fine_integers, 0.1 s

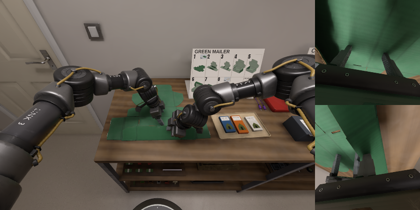R 479 -55 57, 29 36 -89, -96 10 -27, 0. L 580 -22 17, 0 -35 -94, 100 1 0, 80. Base. Head 0 49. Camera 125 2 633, 66 0 -75, 0 -100 0
47929,-5530,5698,-18361,19292,853,0,58005,-2192,1736,20179,20356,-3600,7976,0,0,0,22,8487

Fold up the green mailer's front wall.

47352,-5615,6094,-18500,19418,770,28,57897,-2231,623,20319,20314,-3566,8000,2,0,5,28,8486
